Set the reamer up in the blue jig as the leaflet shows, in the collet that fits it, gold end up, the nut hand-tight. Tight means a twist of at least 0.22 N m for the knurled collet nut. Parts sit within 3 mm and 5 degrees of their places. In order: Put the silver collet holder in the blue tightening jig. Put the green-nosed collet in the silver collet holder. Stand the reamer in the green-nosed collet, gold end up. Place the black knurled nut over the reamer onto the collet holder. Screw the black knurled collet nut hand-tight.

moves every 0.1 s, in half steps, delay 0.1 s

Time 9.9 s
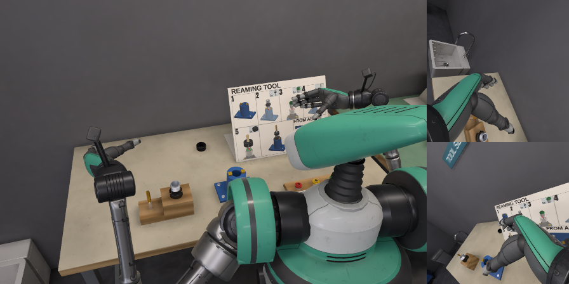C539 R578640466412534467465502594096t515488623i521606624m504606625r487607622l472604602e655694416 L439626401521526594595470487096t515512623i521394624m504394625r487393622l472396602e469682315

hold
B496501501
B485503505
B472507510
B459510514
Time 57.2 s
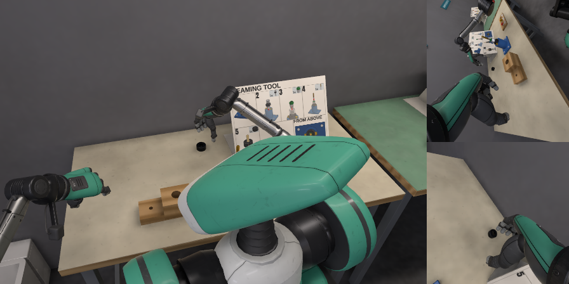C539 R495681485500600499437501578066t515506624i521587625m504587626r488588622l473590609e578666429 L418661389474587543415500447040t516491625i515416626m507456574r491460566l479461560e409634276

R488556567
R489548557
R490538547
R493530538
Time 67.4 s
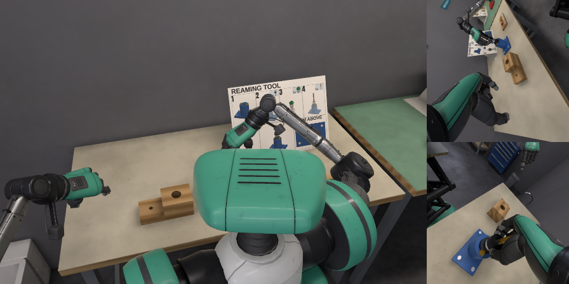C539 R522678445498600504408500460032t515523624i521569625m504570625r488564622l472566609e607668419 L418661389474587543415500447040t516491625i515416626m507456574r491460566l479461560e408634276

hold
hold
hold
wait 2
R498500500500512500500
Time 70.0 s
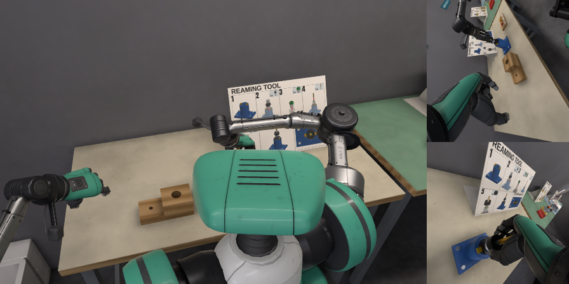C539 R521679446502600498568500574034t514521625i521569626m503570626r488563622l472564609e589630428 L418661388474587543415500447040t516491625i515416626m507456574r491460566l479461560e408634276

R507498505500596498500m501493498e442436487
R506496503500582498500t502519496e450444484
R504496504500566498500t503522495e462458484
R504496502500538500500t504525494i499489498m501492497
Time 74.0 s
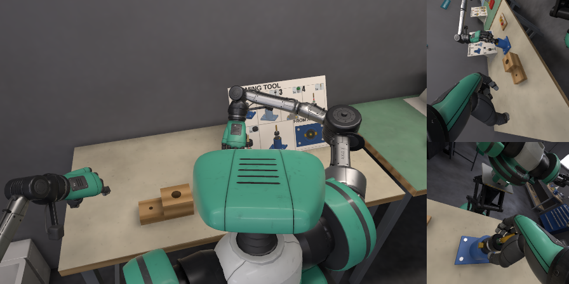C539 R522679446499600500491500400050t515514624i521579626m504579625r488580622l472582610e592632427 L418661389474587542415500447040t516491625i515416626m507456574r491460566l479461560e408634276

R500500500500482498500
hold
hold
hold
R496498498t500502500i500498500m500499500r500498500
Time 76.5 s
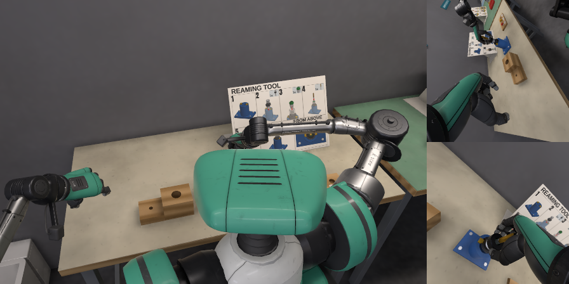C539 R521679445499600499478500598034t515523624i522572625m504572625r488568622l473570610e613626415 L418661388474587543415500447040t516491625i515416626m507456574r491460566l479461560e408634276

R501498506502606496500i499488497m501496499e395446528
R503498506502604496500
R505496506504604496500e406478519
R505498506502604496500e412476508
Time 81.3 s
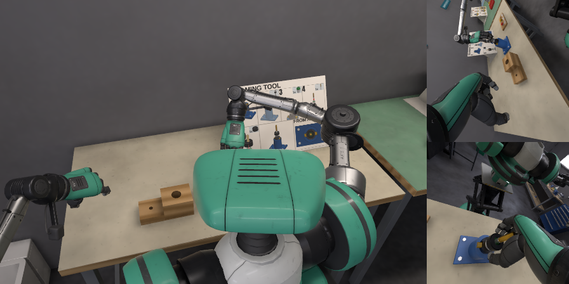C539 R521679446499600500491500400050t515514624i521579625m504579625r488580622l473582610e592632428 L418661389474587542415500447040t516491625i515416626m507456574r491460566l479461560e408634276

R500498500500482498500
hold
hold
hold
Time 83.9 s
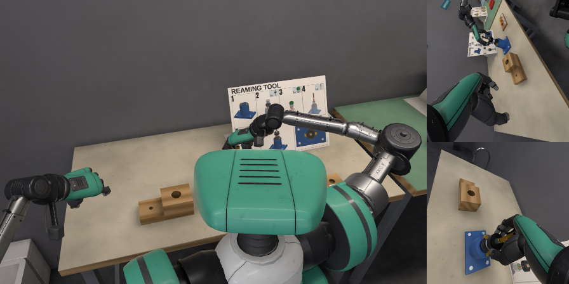C539 R522679445500600500411500546035t514523624i521572625m504572625r488567622l473569609e624634409 L418661389474587543415500447040t516491625i515416626m507456574r491460566l479461560e408634276

R498504502502600498500
R498504504502604498500
R498502504502606498500
R499502506502606498500
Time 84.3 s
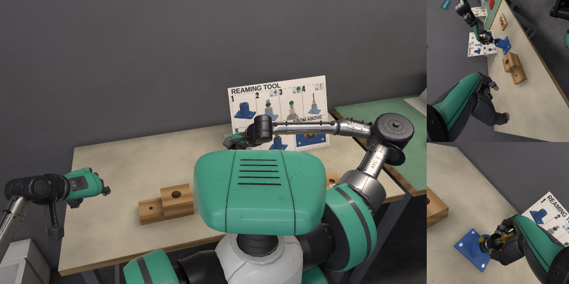C539 R521679445499600499464500593035t515522624i521572625m504572625r488567622l473569609e616627413 L418661388474587543415500447040t516491625i515416626m507456574r491460566l479461560e408634276

R501502506502604496500e396450538
R501500506502604496500e397450528
R503500508504606496500
R503500508502606496500e409476516
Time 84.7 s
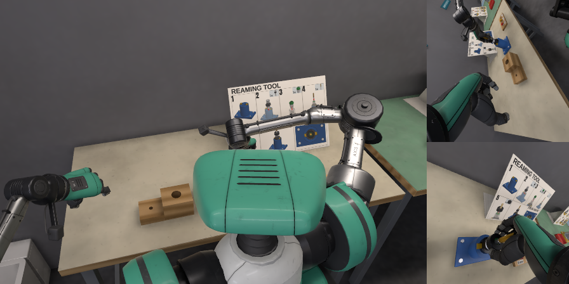C539 R521679446499600499538501592035t515522624i521572625m504572626r488567622l473569609e596617421 L418661388474587543415500447040t516491625i515416626m507456574r491460566l479461560e408634276

R503500506502604498500e414470504
R505500506502604498500e423470497
R507500505502590496500e437472491
R505500506502570498500
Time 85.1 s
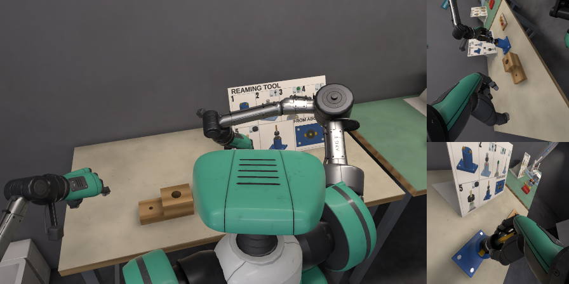C539 R521679446499600500592501540035t514522624i521572625m504572626r488567622l473569609e579611422 L418661388474587543415500447040t516491625i515416626m507456574r491460566l479461560e408634276

R505498506502542498500
hold
R504500504t506521495
hold
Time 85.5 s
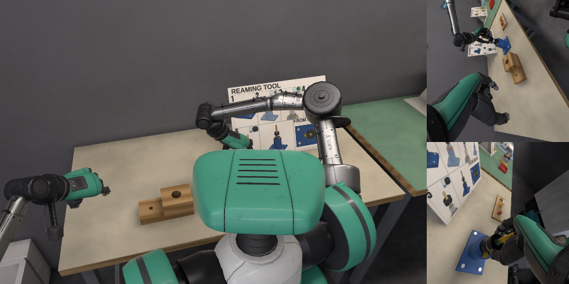C539 R521679446500600500600500507034t513522624i521571625m504572626r488567622l473569609e573610422 L418661389474587543415500447040t516491625i515416626m507456574r491460566l479461560e408634276

R502500500500500500500
hold
hold
hold
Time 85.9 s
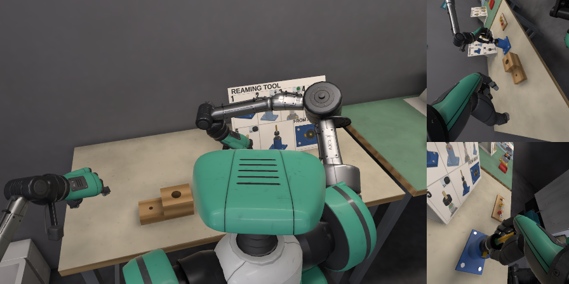C539 R521679446499600500600501507035t515522624i521572626m504572626r488567622l473569609e573610422 L418661389474587543415500447040t516491625i515416626m507456574r491460566l479461560e408634276

R500500500500500500500
hold
hold
hold
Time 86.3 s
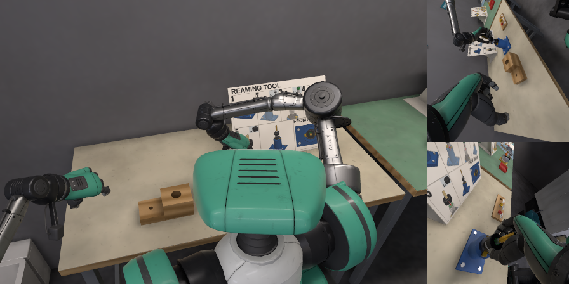C539 R521680446499600500600501508034t516523624i521572626m504572626r488567622l473569609e573610422 L418661389474587543415500447040t516491625i515416626m507456574r491460566l479461560e408634276

Rt502521494
R500500500
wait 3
R504498504500494500500t501512498i500493499m500496499
R507498507500486498500t500502500i500499500m500499500
R505500507500462498500t500499500i500501500m500501500r500501500l500501500
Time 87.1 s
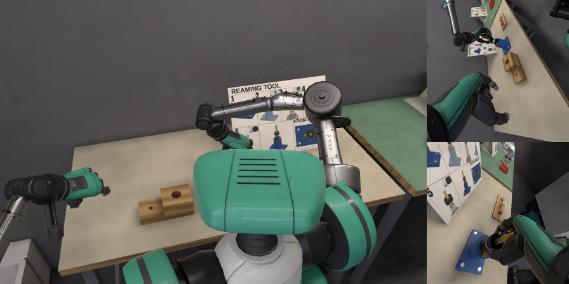C539 R521679446499600500599501511035t516522624i521572626m503572626r488567622l473569609e573610422 L418661389474587543415500447040t516491625i515416626m507456574r491460566l479461560e408634276

R502500504500436500500t500499500i500502500m500502500r500502500l500502500
R502500500498416502500i500503500m500503500r500503500l500503500e547490489
R502500498498404500500t500500499i500504500m500503500r500503500l500504500
R502500496500398500500t499495500i500507500m500507500r500510500l500510500
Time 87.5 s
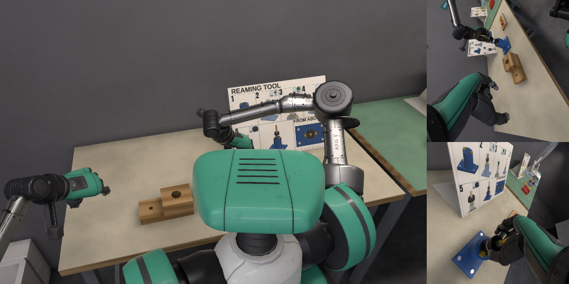C539 R521680447499600499583501556041t517518625i521574626m503574626r488569622l473571609e579608421 L418661389474587542415500447040t516491625i515416626m507456574r491460566l479461560e408634276

R500500496500396500500t498495500i500505500m500505500r500510500e583508482
R500500496498396500500t497496500l500507500e597532485
R500500496498398502500t499499500
R500502496498398502500
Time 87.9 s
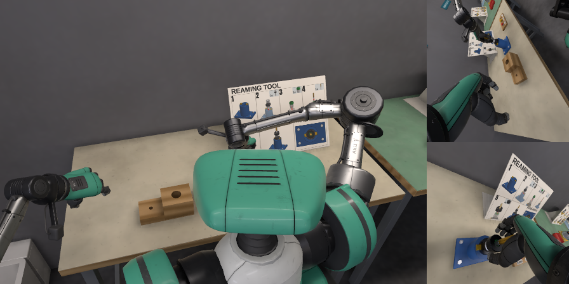C539 R521679446500600499522501598051t515513625i521580626m503580626r488579622l473581609e596611418 L418661389474587543415500447040t516491625i515416626m507456574r491460566l479461560e408634276

R500500496498396502500i500499500
R500500496498396502500
R500500496500398502500
R502500496500400504500
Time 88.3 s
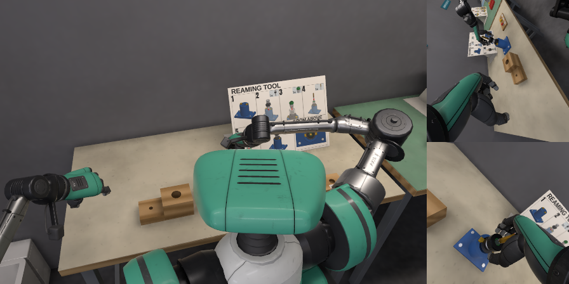C539 R521680446501600499449501586051t515514625i521579626m503580626r488580622l473581609e617625412 L418661389474587543415500447040t516491625i515416626m507456574r491460566l479461560e408634276

R502500498498400504500
R502500500498402502500
R502498500498402502500
R502498500498400504500
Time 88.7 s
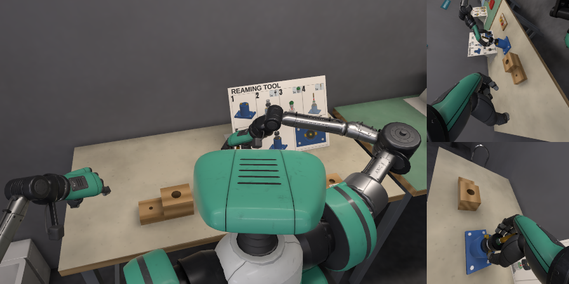C539 R522680445501600500405501531051t515514625i521579626m503580626r488580622l473581609e623634409 L418661389474587543415500447040t516491625i515416626m507456574r491460566l479461560e408634276

R502498500498398504500
R502498502498398502500
R500498502498396502500e431482548
R498498500496396502500
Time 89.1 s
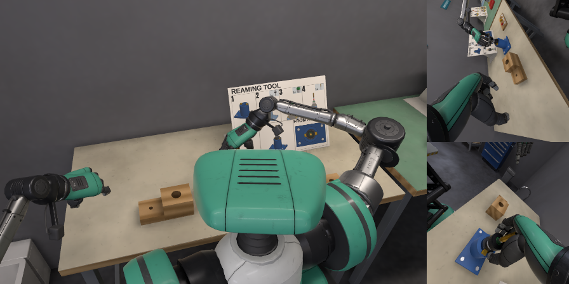C539 R522680445500600501409501459051t515514625i521579626m503580626r488580622l473581609e616634415 L418661389474587543415500447040t516491625i515416626m507456574r491460566l479461560e408634276

R496496500498398500500
R496498500498398500500e412494542
R498498502498398500500
R498496502498412500500e422492525
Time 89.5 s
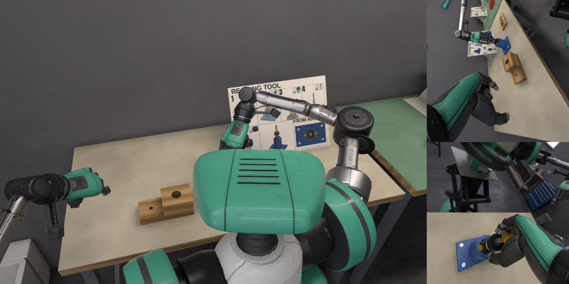C539 R521679446499600500461500408051t515514625i521579626m503580626r488580622l473581609e600631425 L418661389474587542415500447040t516491625i515416626m507456574r491460566l479461560e408634276

R498498500500428500500e438486517
R498498500500456498500
R500500500500482498500
hold
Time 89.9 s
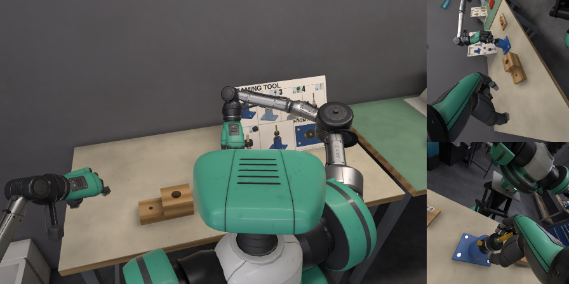C539 R521679446500600500504500400051t515514625i521579626m503580626r488580622l473581609e587630428 L418661389474587542415500447040t516491625i515416626m507456574r491460566l479461560e408634276

hold
hold
R500498498
Rt500505500i500495500m501494500r500495500l500496500
Rt500510500i500490500m501489500r500490500l500490500
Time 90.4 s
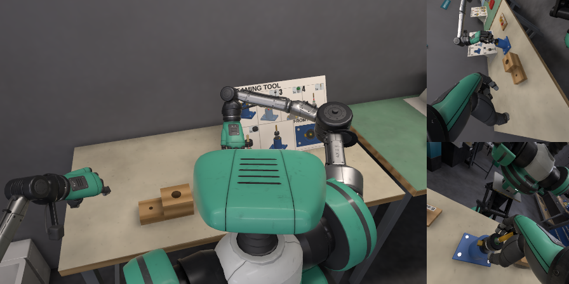C539 R521679446500600500505500400051t515514625i521579626m503580626r488580622l473581609e586630428 L418661389474587543415500447040t516491625i515416626m507456574r491460566l479461560e408634276

Rt500512500i500489500m501488500r500488500l500489500
Rt500505499i500497499m500498499r500493500l500493500
Rt501510497i500495498m500499498
Rt501518495i500491497m500497497
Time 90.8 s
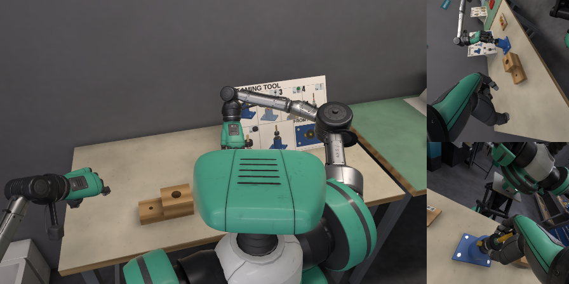C539 R521679446500600500505500400037t515520625i521572626m504571626r488569622l472571609e586630428 L418661389474587543415500447040t516491625i515416626m507456574r491460566l479461560e408634276

R500500500500510500500t502520495i500489498m500495498
R502500498500534500500t501520495i499487497m500493498r500499500l500499500e526498495
R502500498502558500500r500498500l500498500
R502500498502582500500e570502476
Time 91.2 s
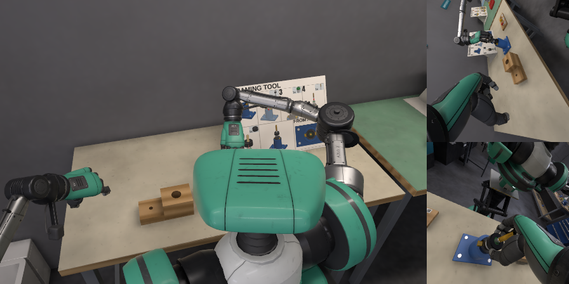C539 R521679446500600500494500400035t514522624i522572625m504572625r488568622l472570609e589630428 L418661389474587542415500447040t516491625i515416626m507456574r491460566l479461560e408634276

R502500498500598500500t503520496
R502502498500604500500e590506459
R502502496502604500500
R502502496502604500500
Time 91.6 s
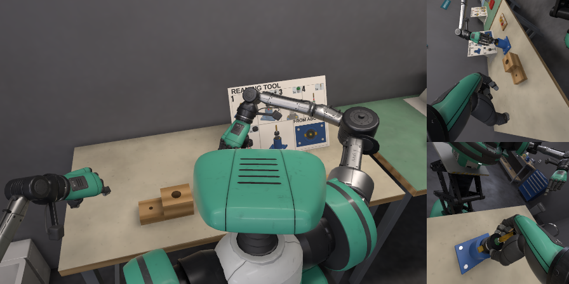C539 R521679446501600500433500426034t513522624i521572625m504572625r488566622l472569609e605630422 L418661389474587543415500447040t516491625i515416626m507456574r491460566l479461560e408634276

R502504496502604500500e573512449
R500504498502602500500t505520495i500488498m501494499
R500504498502598500500
R498504498502596500500
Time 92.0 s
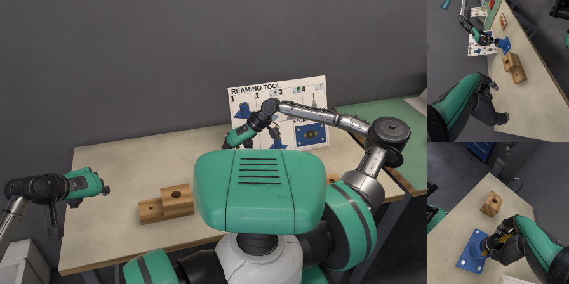C539 R522679446501600500400501493034t513522624i521572625m504572625r488566622l472569609e620632412 L418661389474587543415500447040t516491625i515416626m507456574r491460566l479461560e408634276

R498504498502596498500
R498504498502596498500
R498504500502596498500e480490516
R498504502502598498500t506520495
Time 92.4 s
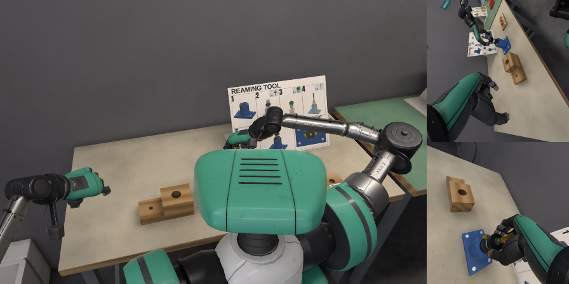C539 R521679445500600499420500559034t513522624i522572625m504572625r488566622l472569609e623633409 L419661389474587543415500447040t516491625i515416626m507456574r491460566l479461560e408634276

R498502502502602498500
R498502504502604496500e418440544
R498502504502604496500
R498500504504606496500e396442538
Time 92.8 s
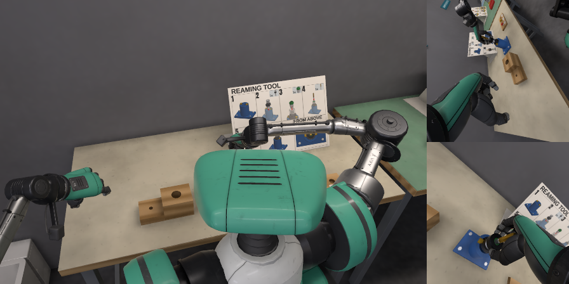C539 R521679446499600499480501598034t515522624i522571625m504571625r488566622l472569609e613626416 L419661389474587543415500447040t516491625i515416626m507456574r491460566l479461560e408634276

R499500506504606496500e391446529
R501500508502604496500
R501500508502604496500e408480519
R503500506502606496500e412474508
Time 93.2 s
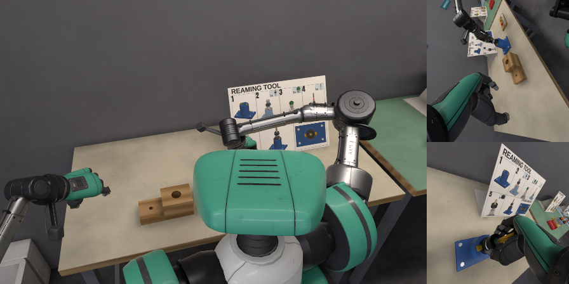C539 R521680446499600500554501584034t515521624i522571625m504571625r488566622l472569609e592616422 L418661388474587543415500447040t516491625i515416626m507456574r491460566l479461560e408634276

R503498506502604496500e421468497
R503498506502590498500e435470491
R503498506502572498500e455482493
R505498506500544498500
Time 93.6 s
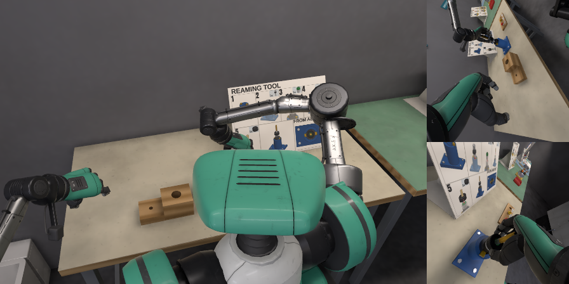C539 R521680446499600500596501527034t514522624i522571625m504571625r488566622l472569609e576610422 L418661388474587543415500447040t516491625i515416626m507456574r491460566l479461560e408634276

R503498506500518498500t506522494i498489497
hold
hold
R502500500500500500500
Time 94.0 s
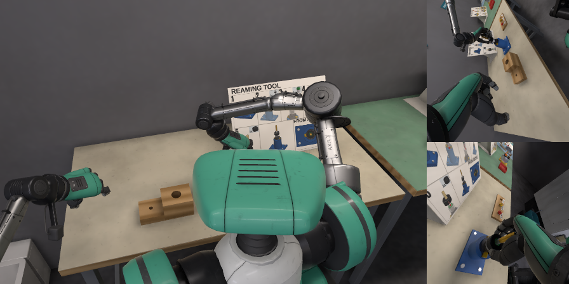C539 R521680446500600500600500507034t514522624i520571625m504571625r488566622l472569609e573610422 L418661388474587543415500447040t516491625i515416626m507456574r491460566l479461560e408634276

hold
hold
hold
R500500500500500500500
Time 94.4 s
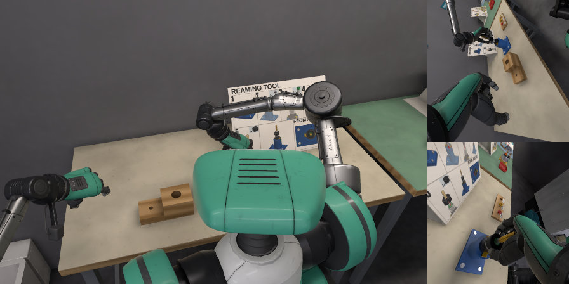C539 R521680446499600500600501507034t516522624i520572625m504571625r488566622l472569609e573610422 L418661389474587543415500447040t516491625i515416626m507456574r491460566l479461560e408634276

hold
R502500502t503520495
hold
Rt502517496i500490498m500496499
R503498506500494498500t501506499i500496500m500498500
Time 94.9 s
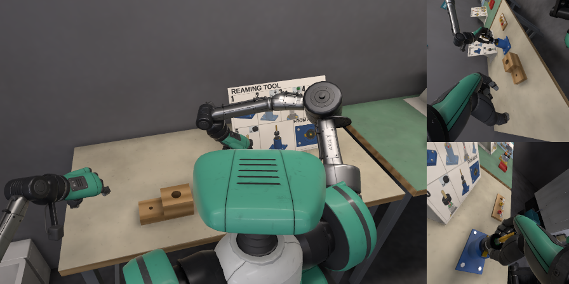C539 R521680445499600500600501507034t516522624i520572625m504571625r488566622l472569609e573610422 L418661389474587543415500447040t516491625i515416626m507456574r491460566l479461560e408634276

R505498507500486498500t500499500i500501500m500501500
R503498506500462498500t500499500i500501500r500502500l500502500
R502500504500438498500t501499500i500503500m500502500r500503500l500503500
R502500500500418500500t500499500i500503500m500503500r500504500l500504500e541488489
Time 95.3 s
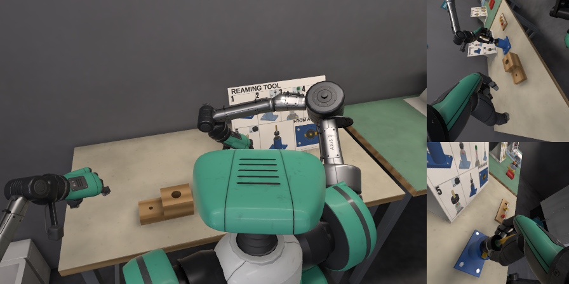C539 R521680447500600500597500526038t517519624i520573625m504572625r488567622l472569609e575609422 L418661389474587543415500447040t516491625i515416626m507456574r491460566l479461560e408634276

R500500498498404500500t499496500i500506500m500506500r500506500l500506500
R500498496498398500500t497495500m500506500r500511500l500510500
R500500496498398500500t497495500l500509500e583508482
R500500498498398500500t498498500e597534487
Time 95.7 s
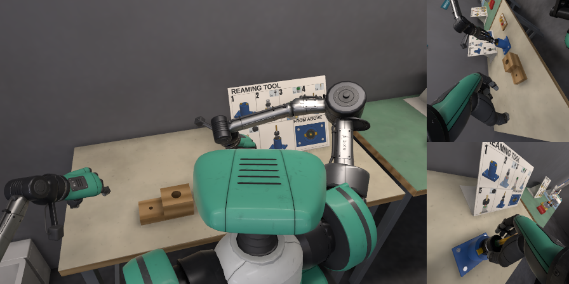C539 R521680446500600499558501582049t516514625i520578625m504578626r488576622l472578610e586608420 L418661389474587543415500447040t516491625i515416626m507456574r491460566l479461560e408634276

R498500498500398502500t499500500i501501500
R500500498500398502500t500501500
R500500496498396502500e600578472
R502500496498396500500
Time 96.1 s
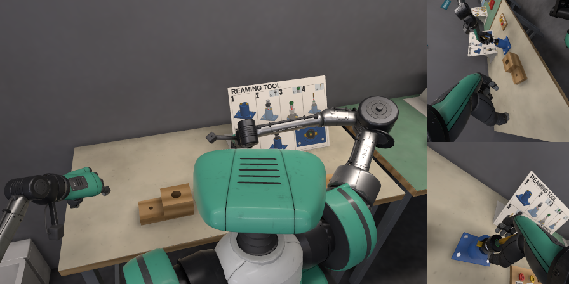C539 R521680446500600499486501599051t515514625i521579625m504579626r488580622l472582609e607617416 L418661389474587543415500447040t516491625i515416626m507456574r491460566l479461560e408634276

R502502498500398502500
R502500498498400502500
R502500498498402502500
R502500500498402502500
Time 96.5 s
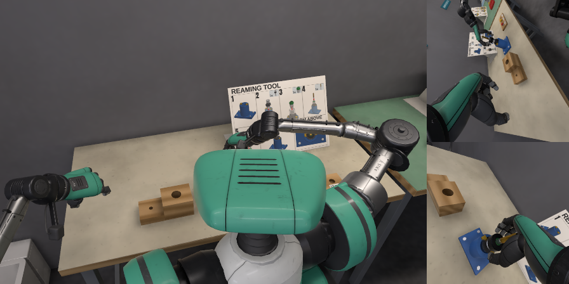C539 R521680445501600499423501564051t515514625i521580625m504579626r488580622l472582609e622632410 L418661389474587543415500447040t516491625i515416626m507456574r491460566l479461560e408634276

R502500502498402504500
R504498502498402504500
R504498502498400502500
R502498502498398500500
